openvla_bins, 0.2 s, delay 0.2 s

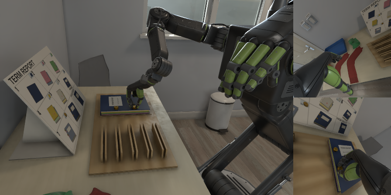R -52 35 899, -7 90 43, -87 -26 42, 6, tips 14 36 124, 24 57 125, 6 59 125, -10 40 63, -21 39 57. L 190 -25 372, -6 90 43, 92 -12 38, 96, tips 15 12 123, 21 -106 124, 4 -106 125, -13 -107 122, -28 -104 102. Base. Camera 466, 6 -90 -43

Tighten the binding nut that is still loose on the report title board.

128 128 128 128 128 128 0 128 125 129 128 129 129 128 130 129 128 128 126 127 128 127 128 128 128 128 128 128 255 128 128 128 128 128 128 128 128 128 128 128 128 128 128 128 128 128 128
